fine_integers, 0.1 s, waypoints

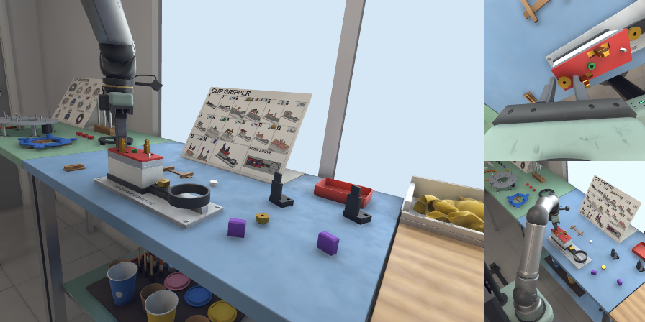R 462 337 106, 0 0 -100, -40 -91 0, 34. Base. Camera 114 -286 246, 79 56 -25, 59 -80 8
46176,33746,10644,30728,-6499,24,3378,0,0,0

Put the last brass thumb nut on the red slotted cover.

46176,33746,12144,30733,-6473,24,3378,2,62,0
